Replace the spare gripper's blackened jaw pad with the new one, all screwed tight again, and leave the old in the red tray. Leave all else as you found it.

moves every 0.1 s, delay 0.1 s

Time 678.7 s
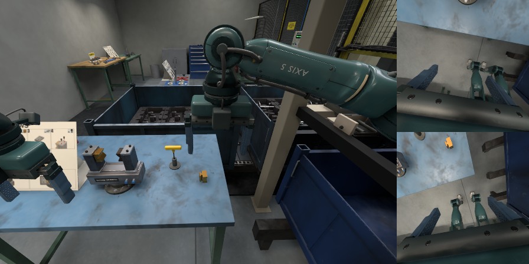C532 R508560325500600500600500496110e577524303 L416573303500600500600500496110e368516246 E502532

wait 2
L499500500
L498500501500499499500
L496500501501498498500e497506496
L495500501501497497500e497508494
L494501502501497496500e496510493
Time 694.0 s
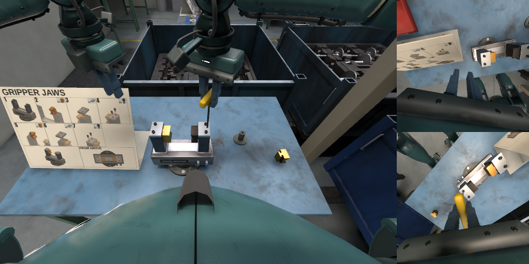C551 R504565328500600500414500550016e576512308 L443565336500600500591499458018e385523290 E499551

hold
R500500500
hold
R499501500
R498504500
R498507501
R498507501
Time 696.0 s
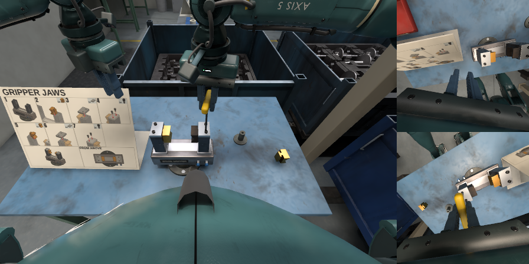C551 R503569328500600501402500518016e575515310 L443565336500600500591499458018e385523291 E499551

hold
R500505500499499500500
hold
hold
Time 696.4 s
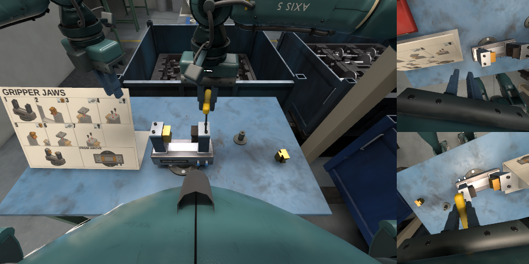C551 R503569328500600501401500511016e575515310 L443565336500600500591499458018e385523291 E499551

R500500499
R500494499500502500500
R501488499500511500500
R502486499500522500500
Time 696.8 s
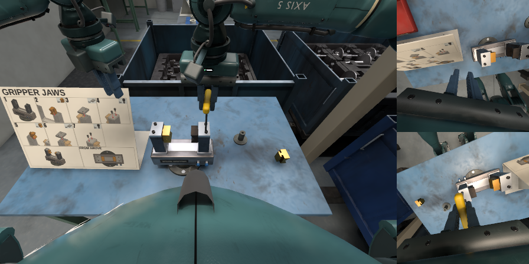C551 R503568328500600500401500512016e575515309 L443565336500600500591499458018e385523290 E499551

R502492499500527500500
R501499500500526500500 L500500500
R501501500500516500500
R500502500
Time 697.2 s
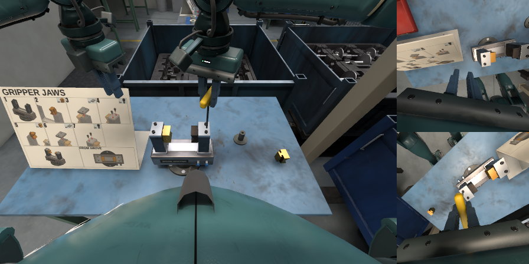C551 R503565327500600501411500546016e576512308 L443565336500600500591499458018e385523290 E499551

hold
hold
R500500500500500500500
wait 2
R501503501
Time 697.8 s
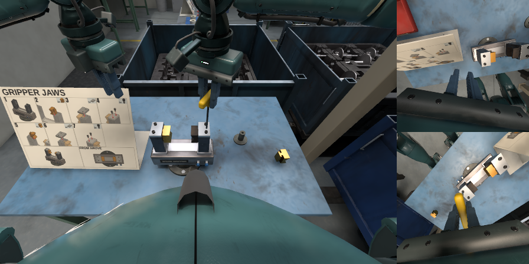C551 R503566327500600501413500550016e576512308 L443565336500600500591499458018e385523290 E499551

R501506501
R500507500
R499505500
R499504501
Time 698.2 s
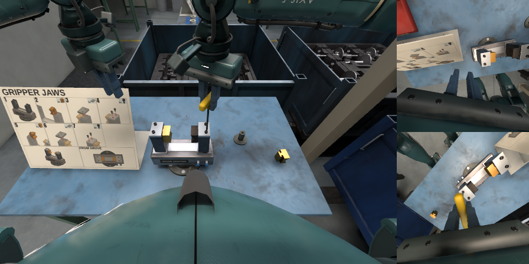C551 R503568328500600500413500550016e576513309 L443565336500600500591499458018e385523290 E499551

R500504501
R500504500
R500503500
R500503500
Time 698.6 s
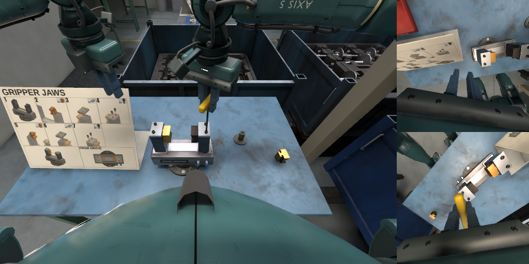C551 R503569328500600500413500550016e576514309 L443565336500600500591499458018e385523290 E499551

R500503500500499500500
R500503500500489500500
R500503501500478500500
R499503501500474500500
R499503500500476500500
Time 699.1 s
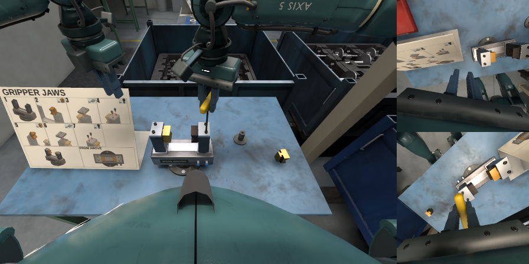C551 R503570328500600501407500536016e576515309 L443565336500600500591499458018e385523290 E499551

R499503500500483500500
R500501500500492500500
R500501500500497500500
hold
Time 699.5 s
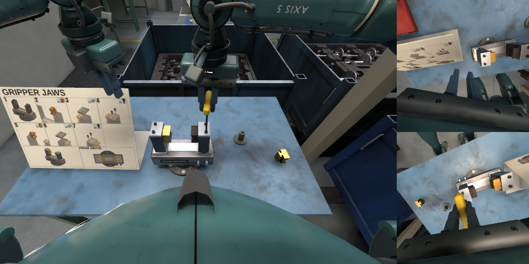C551 R503570328500600501401500512016e576516310 L443565336500600500591499458018e385523290 E499551

hold
R499501500500476500500
R499501500500452500500
R499501499499442500500
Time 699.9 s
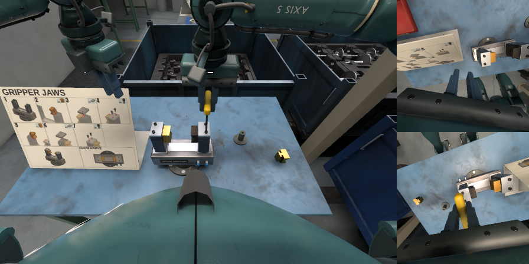C551 R503570328500600501400500498016e576517310 L443565336500600500591499458018e385523290 E499551

R499501499499441500500e499506502
R499501499500441500500e499505501
R499501498500441500500e499507502
R499501498500441500500e499508502
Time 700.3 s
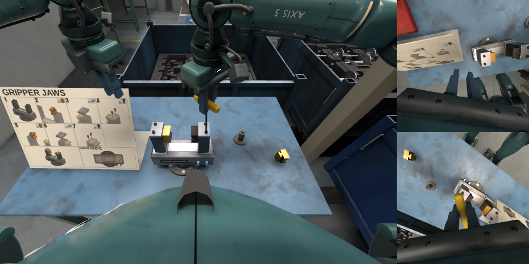C551 R503570328500600500437500423016e575519311 L443565336500600500591499458018e385523290 E499551

R499501499499440500500e500507502
R500502499499441500500
R500502499499441500500
R501502499499441500500
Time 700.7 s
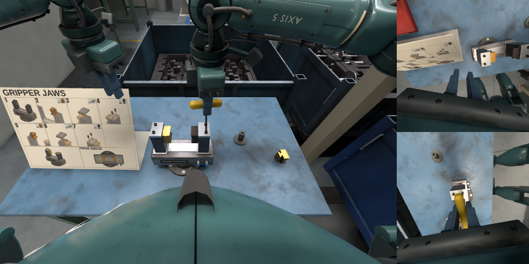C551 R502571327500600500519500402016e575523312 L443566336500600500591499458018e385523290 E499551

R501502499499441500500
R501501499500441500500
R501501500500441500500
R501502500499442500500
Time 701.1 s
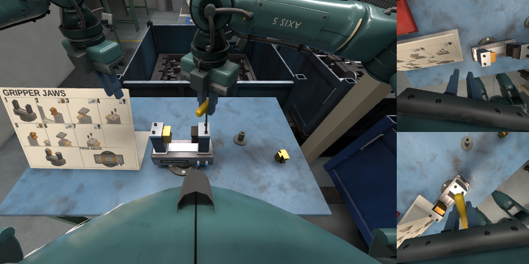C551 R502571327500600500588500452016e575526312 L443566336500600500591499458018e385523290 E499551

R501502500499442500500
R501502500500441500500
R501502500500441500500
R501502501499441500500
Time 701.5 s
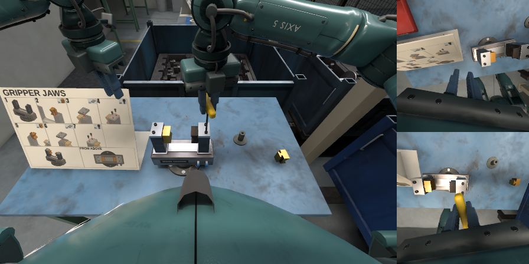C551 R503570327501600500593499536016e575529312 L443566336500600500591499458018e385523290 E499551

R500501501499445500500
R499499500500465500500
R499495499500490500500
R499489499500516501500e500490499
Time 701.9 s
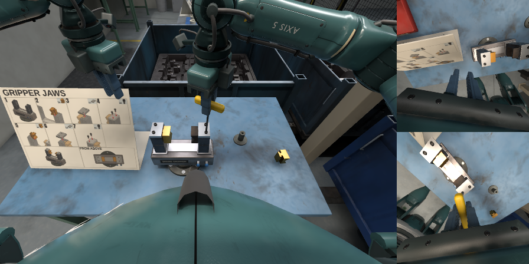C551 R503570327501600501545499589016e575530312 L443566336500600500591499458018e385523290 E499551

R499486500500535501500e500487498
R500491502500547500500e500489498
R500496504500553500500
R500498504500555500500
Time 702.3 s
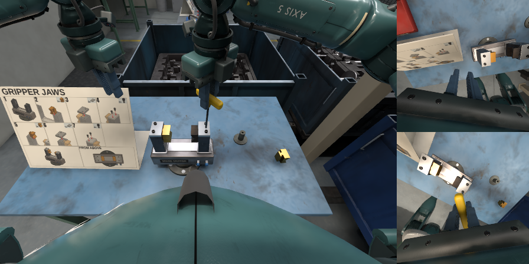C551 R503565327500600500579499562016e575525312 L443565336500600500591499458018e385522290 E499551

R500499504500556500500
R500500504500556500500
R500499504500556501500
R500499503500556501500
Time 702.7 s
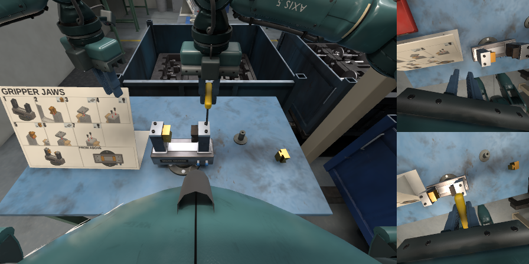C551 R503565329501600500599499484016e575523312 L443565336500600500591499458018e385522290 E499551

R500499503500557500500
R500499504500557500500
R500499504500556500500e500490498
R501499503500556500500
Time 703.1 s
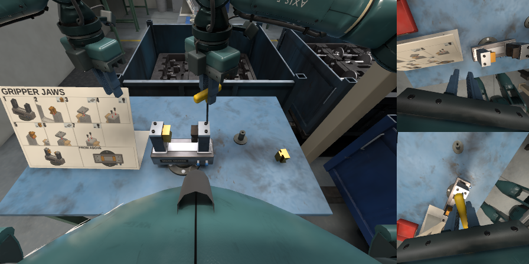C551 R503564331500600500545500411016e575519311 L443565336500600500591499458018e385522290 E499551

R501499503500556500500
R501499504501556500500
R500498504500556500500
R500499504500556500500
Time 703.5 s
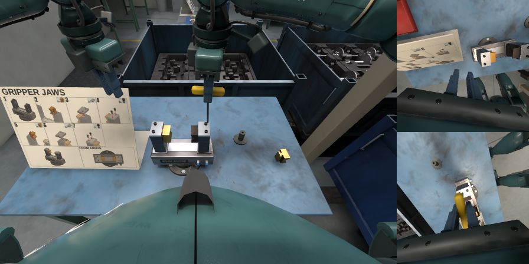C551 R504564332500600500474500403016e575517310 L443565336500600500591499458018e385522290 E499551

R499499504500556500500
R499499504500557500500e497489498
R499499504500557500500
R500499505501556500500
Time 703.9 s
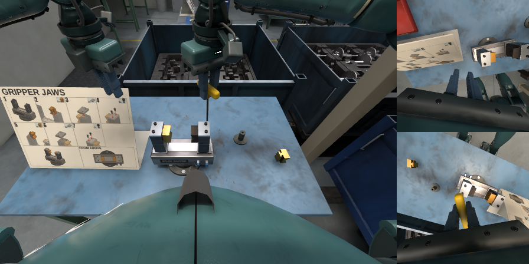C551 R503564334500600500411500455016e574514310 L443565336500600500591499458018e385522290 E499551

R500499504500555500500
R501499503500549500500
R500500502500539500500
R500502502500522500500
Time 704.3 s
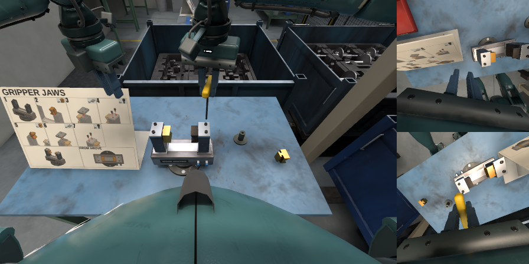C551 R503564335500600500405500532016e573511309 L443565336500600500591499458018e385523290 E499551

R499504501500508500500
R499505500
R500504500
hold
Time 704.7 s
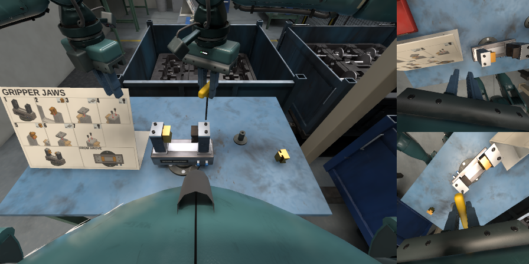C551 R503565336500600500414500550016e573510309 L443565336500600500591499458018e385523290 E499551

hold
hold
R500503499
R500506499
R500507500
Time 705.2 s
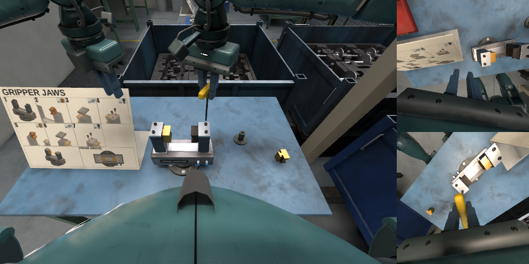C551 R503566336500600500413500550016e573511309 L443565336500600500591499458018e385523290 E499551

R501505501
R500503501
R500503500
R500503499
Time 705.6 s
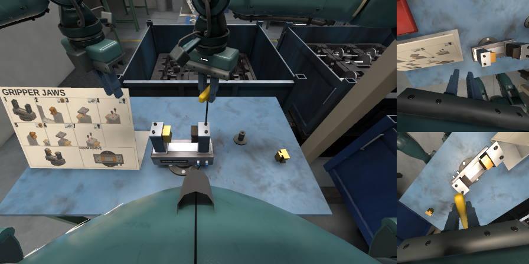C551 R503568336500600500413500550016e573512309 L443565336500600500591499458018e385523290 E499551

R500503500
R500502500
R500502500500499500500
R500502500500489500500
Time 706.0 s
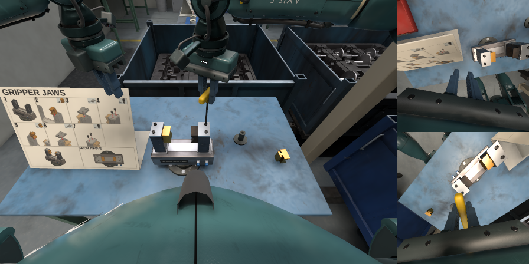C551 R503570336500600500413500550016e573513309 L443565336500600500591499458018e385523290 E499551

R500501500500478500500
R500501500500474500500
R500501500499476500500
R500501500499484500500
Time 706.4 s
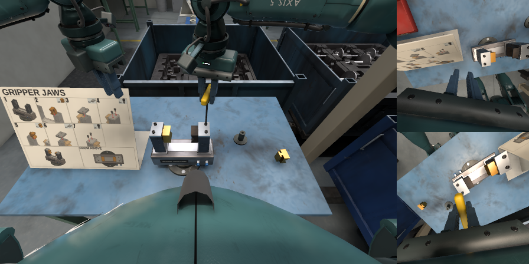C551 R503570336500600501402500522016e574514310 L443565336500600500591499458018e385523290 E499551

R500501499500492500500
hold
hold
hold
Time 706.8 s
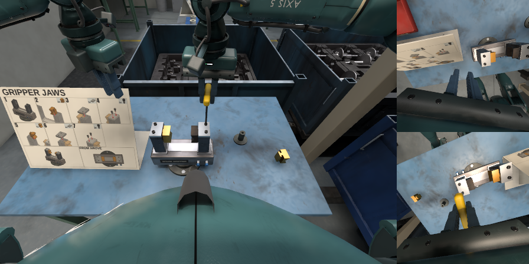C551 R503570336500600501401500511016e574515310 L443565336500600500591499458018e385523290 E499551

R499501500499477499500
R498502500499453499500e498504502
R498502499500443500500
R499502499500442500500
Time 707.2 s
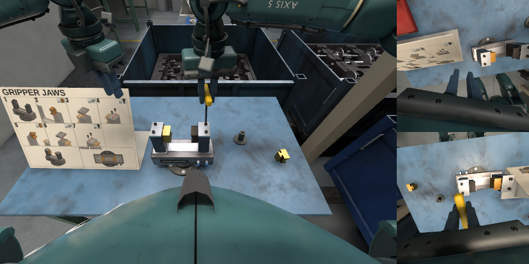C551 R503570336500600500403501477016e573516310 L443565336500600500591499458018e385523290 E499551

R499502499499442500500
R499501500499442500500
R499501499499442500500
R499501499499442501500
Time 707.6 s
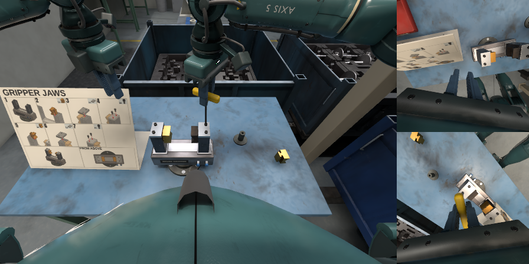C551 R503570336501600500454500411016e573519311 L443566336500600500591499458018e385523290 E499551

R499501498500442501500
R500501498500442500500
R500501499499442500500
R500501499499442500500e500504500
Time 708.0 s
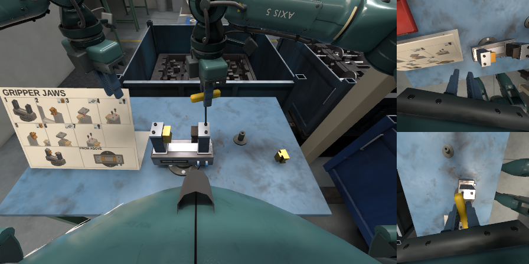C551 R502570335500600501537500407016e573522312 L443566336500600500591499458018e385523290 E499551

R501502499500442500500e501503500
R501502499500442500500
R501501500500442500500
R501501500499442500500
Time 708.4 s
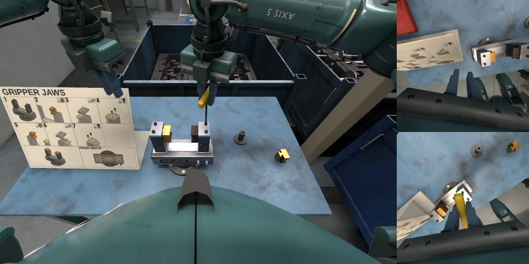C551 R502570335501600500594499467016e574524312 L443565336501600500591499458018e385522290 E499551

R501501500499442500500
R501501500500442500500
R501501501500442501500
R500500501499446501500
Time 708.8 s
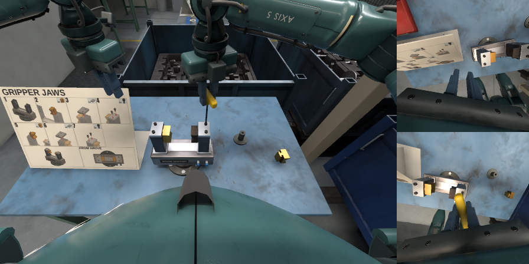C551 R503570335501600500587499550016e574526312 L443565336500600500591499458018e385523290 E499551

R500498501499466500500
R499493500500490500500 L503501500
R500485500500511501500 L518504500500504500500
R505479499500524501500e504485497 L536508500500509500500
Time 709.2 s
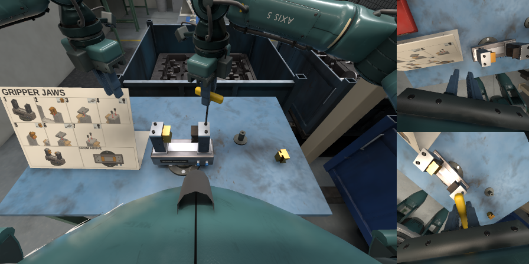C551 R503569335501600500552499586016e574527312 L443565336501600500591499458018e385523290 E499551

R527485497500524500500 L549512499500513500500
R548493494500519500500 L555515498500514500500
R557499492500515500500 L559515498500514500500
R557500492499513500500 L560514499501514500500
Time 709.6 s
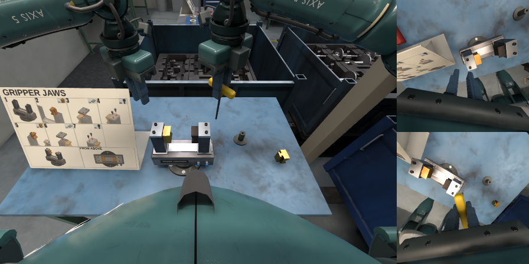C551 R514563334500600501576500565016e584524309 L462571336500600499583499444018e397524300 E499551

R556500493499512499500 L559516498501514500500
R557499493499512499500 L556518498500513500500e547504518
R557500492500512500500e541503465 L548518499500509500500
R557500492500512500500 L538517500500506499500
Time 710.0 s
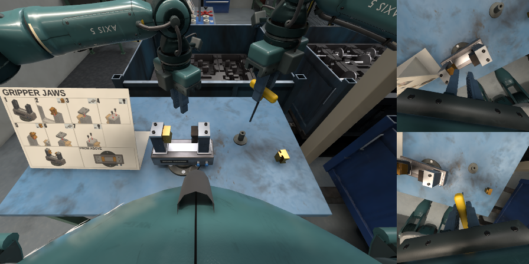C551 R538563330500600500587500550016e603526297 L488577335499600499569500428018e417525310 E499551

R557499491500512499500 L530517501
R558499491500512499500 L524518502
R559498493500512500500 L515513501501501500500
R556498494500511500500 L506507500
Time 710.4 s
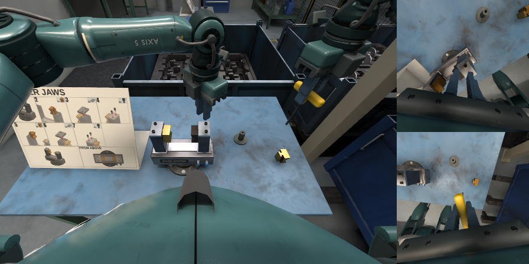C551 R563562327500600500594500533016e619528280 L502584335500600499565499424018e430528314 E499551

R547498494499510499500 L500504500
R535498495499508499500
R520499497 L499501501
R507499499
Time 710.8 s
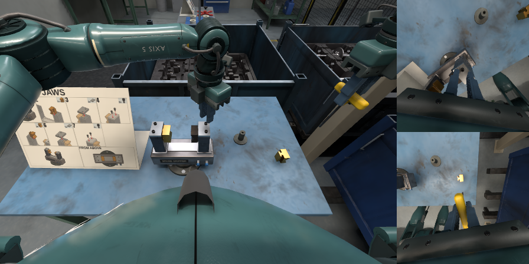C551 R583561324500600500598500519016e626531267 L503587336500600500565500424018e431529314 E499551

hold
hold
R500500500
hold
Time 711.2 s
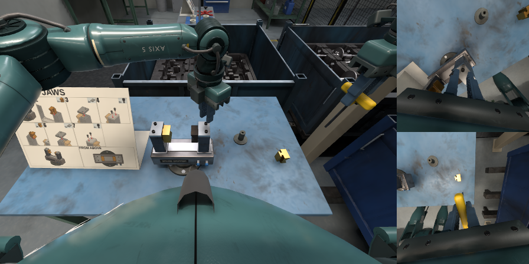C551 R585561324501600499598500518016e626531266 L503587336500600500565500424018e431529314 E499551

L500501500500501500500
L500505499500509500500
L500510499500516500500
L499514500500514500500
L499514500500505500482
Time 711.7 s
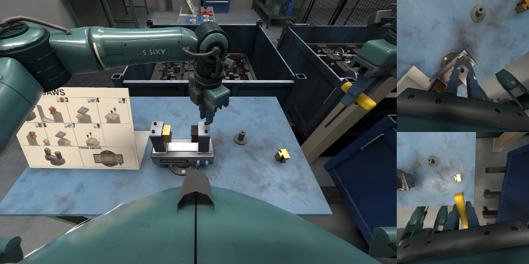C551 R585561324501600499598500518016e626531266 L503589335500600500555500416018e431531314 E499551

L499509499500479500500
L500502500500454500500
L500500500500442500500
L500500500500439500500
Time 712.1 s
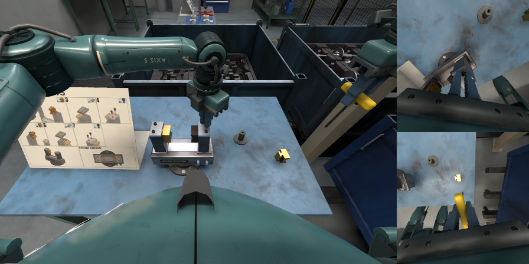C551 R585561324501600499598500518016e626531266 L503593335500600500575500434009e431532314 E499551

L500500500500439500500
L500500500500439500500
L500500500500440500500e501495500
L500500500500440500500e501494500
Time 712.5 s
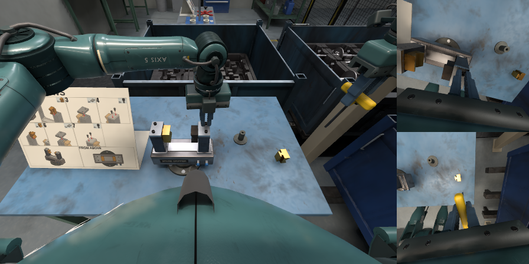C551 R585561324501600499598500518016e626531266 L503593335500600500596500529009e431531314 E499551

L500500500500439500500
L499500500500439500500
L499500500500439500500
L499499500500440500500
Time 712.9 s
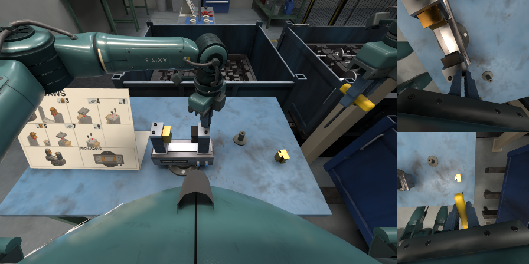C551 R585562324501600499598500518016e626531266 L503593335500600500547500588009e431531314 E499551

L499500500500440500500
L499500499500440500500
L499500499500439500500e500493499
L499500499499439500500
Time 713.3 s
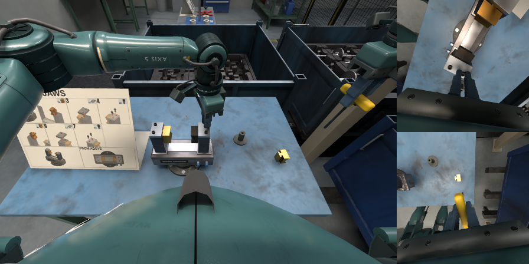C551 R585562324501600499598500518016e626531266 L503593335501600500461500592009e431530314 E499551

L499500499499440501500
L499500498499440501500
R500500500 L499500498500439500500
L500500498500439500500
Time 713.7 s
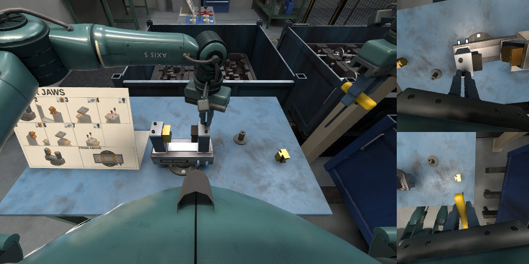C551 R585561324501600499598500518016e626531266 L503592336500600500404500527009e432527314 E499551

L500500498499440500500
L500500498499440500500
L501501498499440500500
L501501498499440500500
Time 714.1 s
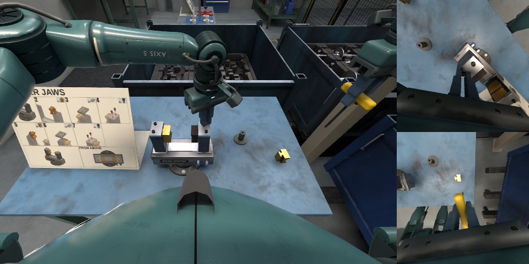C551 R585561324501600499598500518016e626531266 L503592336500600500419500441009e432525313 E499551

L501501498499440500500
L501501498500444500500e503492499
L502501499500464500500e503493499
hold
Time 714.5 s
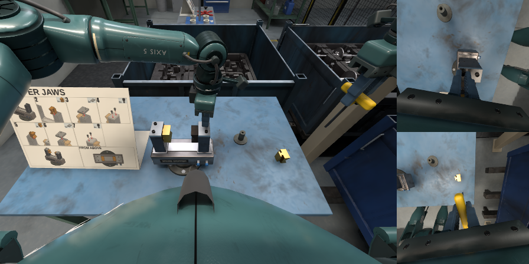C551 R585561324501600499598500518016e626531266 L503592336500600500500500400009e433522313 E499551

hold
hold
L502501499499525500515
L502501499499550500507
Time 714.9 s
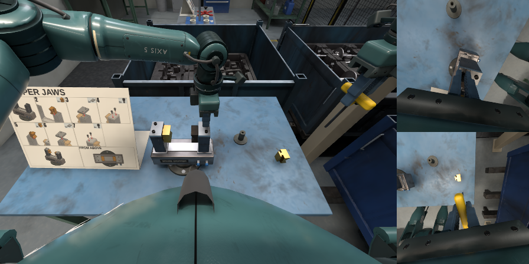C551 R585561324501600499598499518016e626531266 L503592336499600500505500400009e433522313 E499551

L502501499499561499500
L499499500500561499500
L499499501500560499500
L500500500500560500500
